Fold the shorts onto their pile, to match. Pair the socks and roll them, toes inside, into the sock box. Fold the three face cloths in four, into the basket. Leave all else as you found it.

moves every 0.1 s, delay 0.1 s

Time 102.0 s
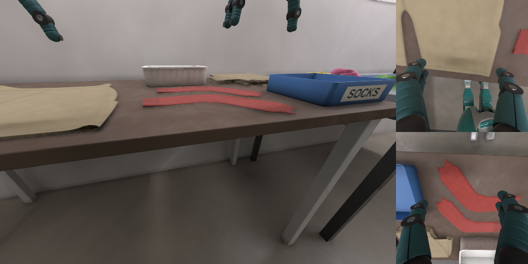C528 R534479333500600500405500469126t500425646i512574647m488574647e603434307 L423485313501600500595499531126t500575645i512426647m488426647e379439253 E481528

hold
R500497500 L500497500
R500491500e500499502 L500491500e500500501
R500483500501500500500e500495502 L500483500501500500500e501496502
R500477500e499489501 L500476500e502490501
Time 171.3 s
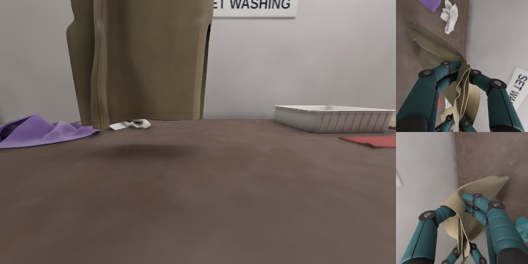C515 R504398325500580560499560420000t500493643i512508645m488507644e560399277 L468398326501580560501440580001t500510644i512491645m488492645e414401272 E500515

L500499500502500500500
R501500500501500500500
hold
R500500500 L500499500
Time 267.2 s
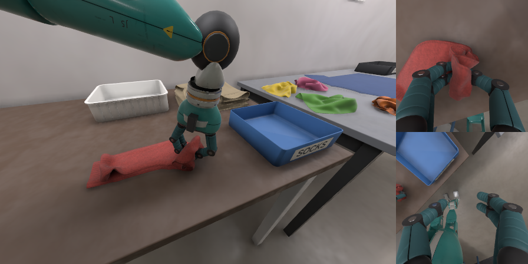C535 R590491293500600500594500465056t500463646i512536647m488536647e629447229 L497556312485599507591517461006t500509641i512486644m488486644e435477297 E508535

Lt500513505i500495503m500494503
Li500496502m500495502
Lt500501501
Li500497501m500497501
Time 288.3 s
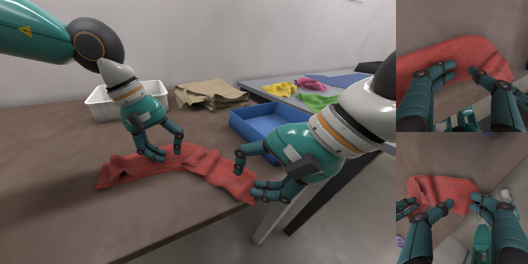C535 R527555292464590526572544447029t500477645i512523646m488522646e616490247 L483555312534594502594466505024t500521645i512480647m488480647e396478285 E508535

Lm500500501
R499497500 L500499500m500500501
R499491501 L499496499
R498485502i500501500 L497493499
R496482503i500499500 L496492498m500500499
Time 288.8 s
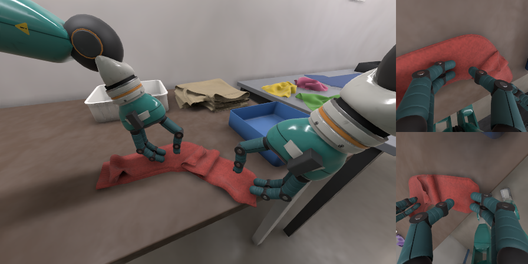C535 R527552292464590526572544447029t500477645i512524647m488522647e616489248 L482553312534594502594466505024t500521645i512480647m488480647e396477284 E508535

R492485505e495491510 L493493497500499500500
R487491509 L489497496500495500500
R481496514 L485500495500492500500
R474497519 L482501494500491500500i500501500
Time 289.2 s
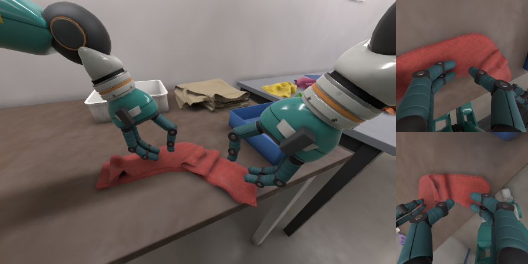C535 R521547296464590526572544447029t500477645i512523647m488522647e611487253 L478551310534594504593466511024t500521645i512480647m488480646e391475282 E508535

R469497523 L482501495500491500500
R466498526 L485502496500490500500
R466498526 L490503497500492500500
R468499525 L496505499
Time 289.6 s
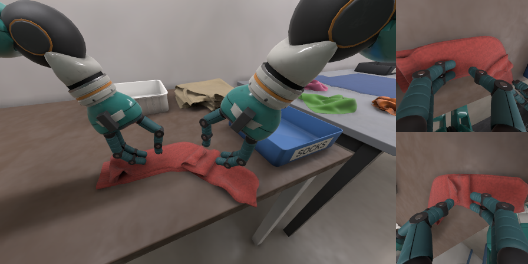C535 R507546307465590525572543446029t500477645i512523647m488522647e598489264 L472552309533594509591466523024t500521645i512480647m488480646e386474278 E508535

R474499520 L499507500
R482499514 L500508500
R489501509 L500505500
R495505504 Li500499500
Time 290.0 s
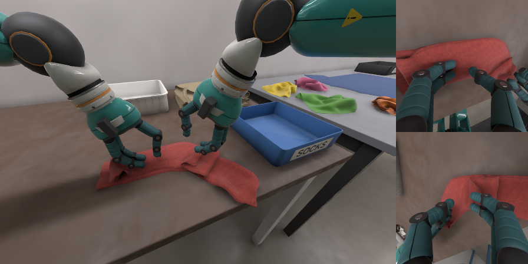C535 R499546313465590525572543446029t500477645i512523647m488522647e588489269 L471555309533594509591466524023t500521645i512481647m488480646e386476277 E508535

R499510501 L500501499i500499500
R500514500
R500514500
R500512500
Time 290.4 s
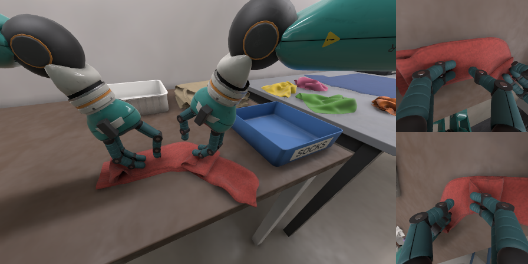C535 R498551314465590525572544447029t500477645i512523647m488522647e587492268 L471555309533594509591466523023t500521645i512481646m488480646e386476277 E508535

R500508500 Lm500499501
Li500498500
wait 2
R501501499
R503501498 Li500498501
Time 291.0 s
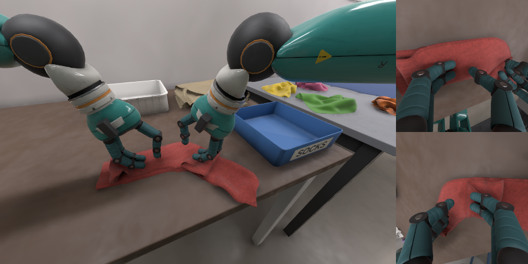C535 R498553314465590526572544447029t500477645i512523647m488522647e587493268 L471555309533594509591466523023t500521645i512480646m488480647e386476277 E508535

R505501496
R507501495e508497498
R508501495
R509501494
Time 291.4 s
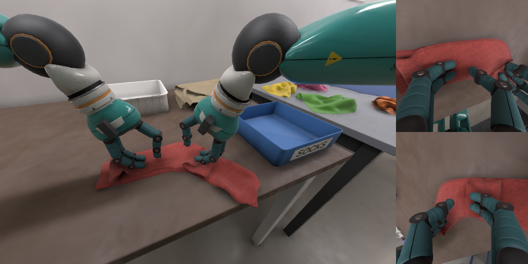C535 R501554312465590526572544447029t500477645i512522647m488522647e590493267 L471555309533594509591466523024t500521645i512480646m488480647e386476278 E508535

R509501494m500501500
R510501494i500501500
R509501494
R508501494
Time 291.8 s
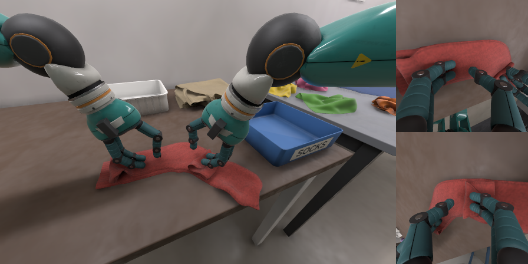C535 R505554309465590526572544447028t500477645i512522646m488522646e594493264 L471555309533594509591466523024t500521645i512480646m488480647e386476278 E508535

R508501494 Lm500498500
R509501494i500502501m500502501
R510501494i500503501
R510501494
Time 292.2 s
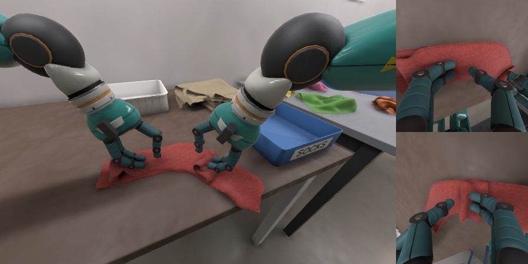C535 R508554307465590526572544447028t500477645i512522646m488522646e598493262 L471555309533594509591466523024t500521645i512480646m488480646e386476278 E508535

R509501493
R509502494m500502500
R510501493i500504500 Lm500499501
R511501493i500504501 Li500497501
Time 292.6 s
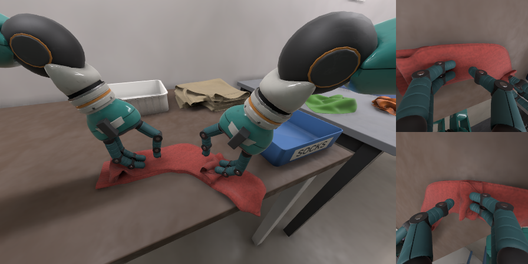C535 R512554304464590526572544447028t500477645i512521646m488522647e602492259 L471555309533594509591466523024t500521645i512480646m488480646e386476278 E508535

R511501492m500503500
R512501492i500504501m500501500
R512500492m500499500
R513500492
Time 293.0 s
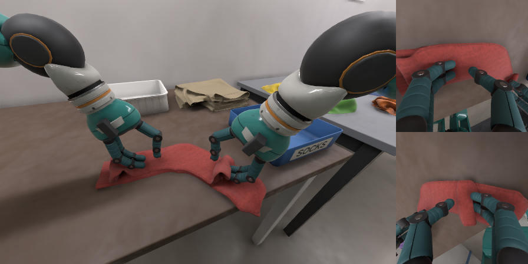C535 R517555300465590526572544447031t500477645i512524647m488524647e607492255 L471555309533594509591466523024t500521645i512480647m488480647e386476278 E508535

R512500492i500501500
R511500493
R509500493i500499500
R508500494i500498500
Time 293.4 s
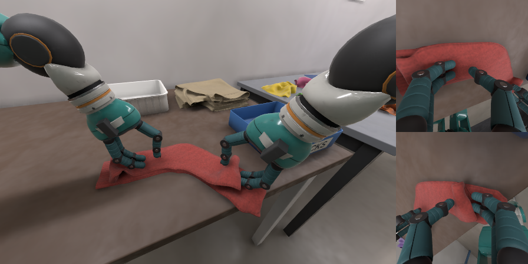C535 R522555297465590526572544447030t500477645i512526647m488523647e612491252 L471555309533594509591466523024t500521645i512480647m488480647e386476278 E508535

R506500496
R503500498i500498500 Lm500498500
hold
hold
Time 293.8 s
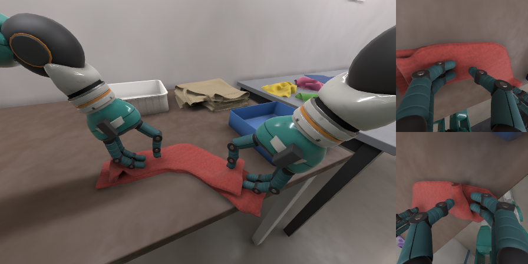C535 R524555295464590526572544447029t500477645i512523647m488523647e613490250 L471555309533594509591466523024t500521645i512480647m488480647e386476278 E508535

R501495500t500498501i500501500m500501500e501494502
R502490499t500497501i500502500m500502500e503491502
R502488498e503491500
R503488498501500500500t500498500i500502500m500503500
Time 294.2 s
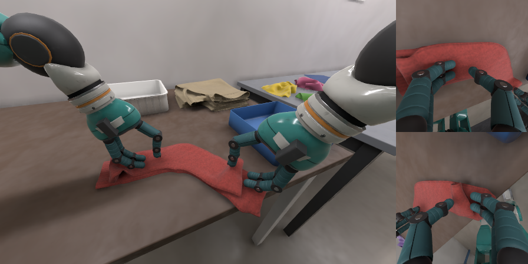C535 R525552295464590526572544447032t500475646i512524647m488524647e614487250 L471555309533594509591466523024t500521645i512480647m488480646e386476278 E508535

R505490496503501503500m500502500
R507494492505502506500t500498500i500502500m500502500 Lm500499501
R509496488506503508500
R511497485506503508500t500498500i500502500m500502500 Li500498501
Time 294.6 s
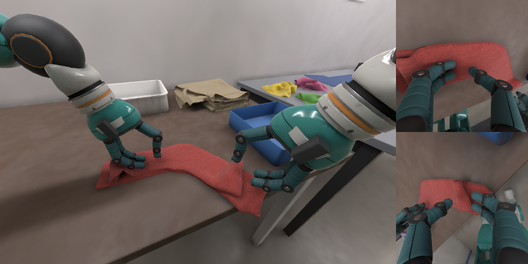C535 R527548293460586531568551448036t500473646i512526647m488526647e620487243 L471555309533594509591466523024t500521645i512480647m488480647e386476277 E508535

R512497483506503508500
R512497482507503508500t500498500i500502500m500502500
R512498482507503509500
R511499483506502508500t500498500i500502500m500502500
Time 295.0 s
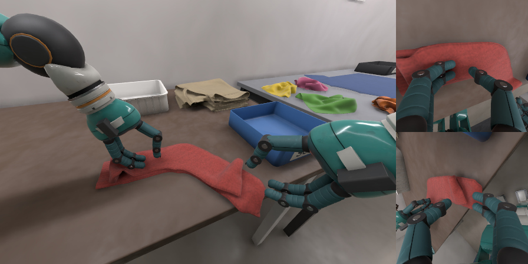C535 R532547285452577541559563450040t500471646i512528647m488528647e628488228 L471555309533594509591466523024t500521645i512480647m488480647e386476277 E508535

R509499486506502508500
R506501488506503508500t500498500i500502500 Lm500499500
R505507490507503508500m500501500e504517465
R503514492507502507500m500501500e499526463
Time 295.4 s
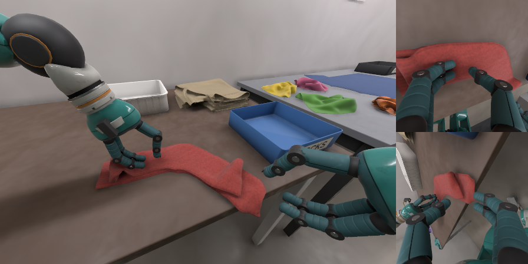C535 R535547279445567550549574455043t500469646i512530647m488530647e632492213 L471555309533594509591466523024t500521645i512480647m488480647e386476278 E508535

R502521494507502507500e494534461 Li500498500
R501525495507503507500e489537459
R501525496506503507500e486534461
R500519497506502506500e485527467
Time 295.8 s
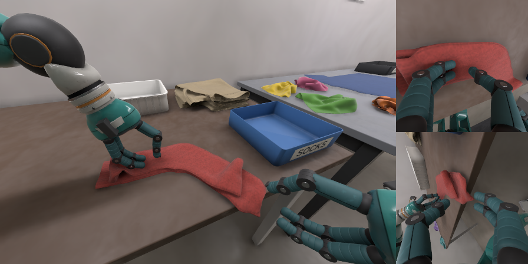C535 R536556277440556558540583461045t500469646i512530647m488530647e628506197 L471555309533594509591466523024t500521645i512480646m488480646e386476278 E508535

R498512500504502504500e489519481
R495506503e491514494
R493502507e492513501
R491501510e490515503 Li500498501m500499501
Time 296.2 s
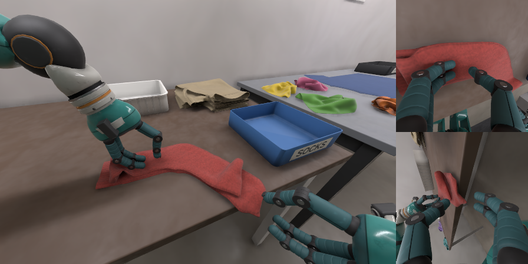C535 R534560277439550562535587465045t500469646i512530647m488530647e623513192 L471555309533594509591466523024t500521645i512480646m488480646e386476277 E508535

R490502511e488517504
R491500511e488515504
R493500508e490512503
R495500506e493509502
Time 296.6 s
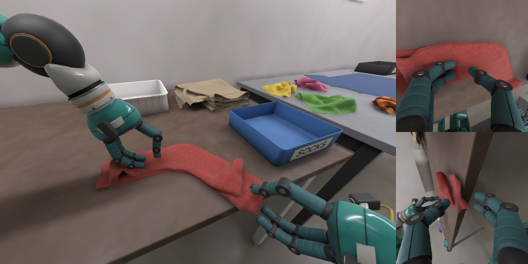C535 R530561282439550562535587464045t500469646i512530647m488530647e619519194 L471555309533594509591466523024t500521645i512480647m488480647e386476278 E508535

hold
hold
Li500498501
hold
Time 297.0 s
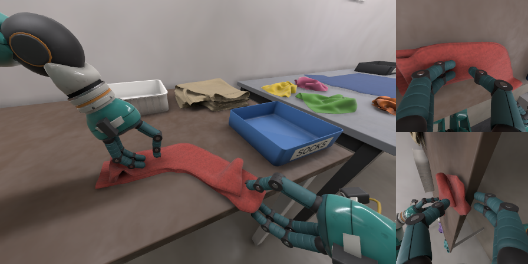C535 R530560283439550562535587464045t500469646i512530647m488530647e618520194 L471555309533594509591466523024t500521645i512480647m488480647e386476278 E508535

R499500500
R499499501
R498497502e496504499
R498497503e495505498
R498496503e495505499
R499495503i500497499
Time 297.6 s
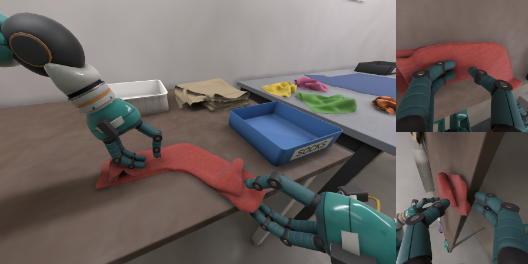C534 R529560283439550561535586464046t500469646i512533647m488530647e616522194 L471555309533594509591466523024t500521645i512480647m488480647e386476278 E508535

R499493502t500501500i500495499m500499500
R500492502t500504499i500495499m500497499
R500491502t500509498i500493499m500494499 Lm500498499
R500492501t500514497i500488498m500490498
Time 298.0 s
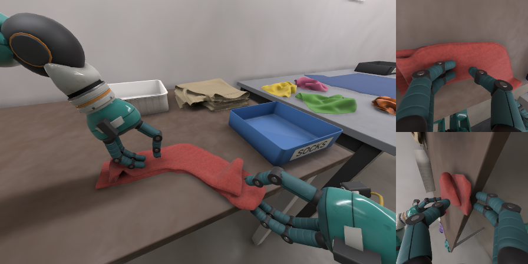C535 R529557284439550561535586464044t500471645i512534647m488529646e617521194 L471555309533594509591466523024t500521645i512480647m488480647e386476278 E508535

R500492501t500513496i500487497m500490498
R500492501t500510497i500486497m500491498
R499492502t500493502i500497500m500503501 Lm500499501
R498495503t500493503i500502501m500504502 L500501501
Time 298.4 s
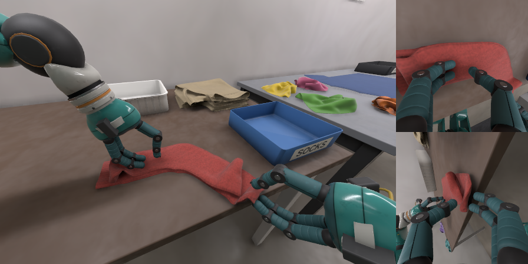C535 R529554284439550561535587464019t500484642i512523645m488518644e617521194 L471555309533594509591466523024t500521645i512480647m488479646e386476278 E508535

R498498503t500493503i500500502m500504502 Lm500500501
R499499503t500500501i500500501m500500501
R499500503t500507499i500495499m500495499
R498500504t500502500i500495500m500497500 Li500499500
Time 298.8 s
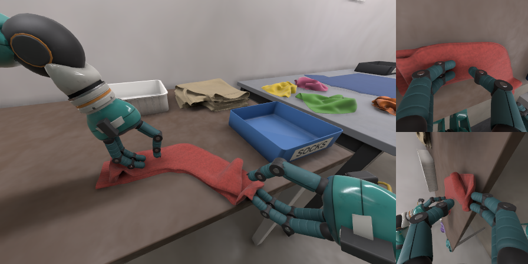C535 R528553285439550562535587464029t500477645i512524646m488522646e617521195 L471555309533594509591466524024t500521645i512480647m488480646e386476278 E508535

R498500503t500506499i500494499m500495499
R499500502t500498501i500499501m500500501 Lm500500501
Rt500504499i500498499m500497499 Li500498500
Rt500497501i500500501m500501501
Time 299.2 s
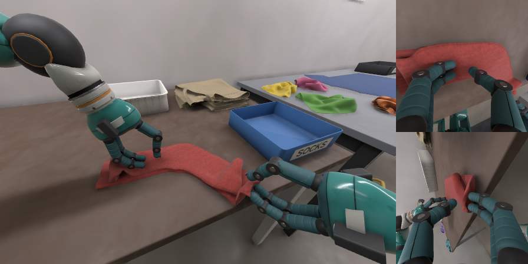C535 R528553286439550561535587464019t500482644i512519646m488518646e616522196 L471555309533594509591466524024t500521645i512480646m488481647e386476278 E508535

hold
Rm500502501
hold
Rt500501500i500499500m500499500 Li500498501m500498500
R499500501t500505499i500496499m500496499
R498501502t500504500i500495500m500495500
R497501503t500505499i500495499m500496499 Li500499501
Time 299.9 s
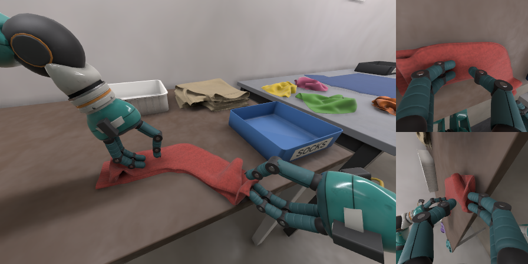C535 R527553286439550562535587464017t500483645i512517646m488517646e616522197 L471555309533594509591466524024t500521645i512480646m488480647e386476278 E508535

R497501503t500499500i500499500m500500501
R499502501t500503500i500495500m500496500
R501503499t500503501
Rt500503501m500495500
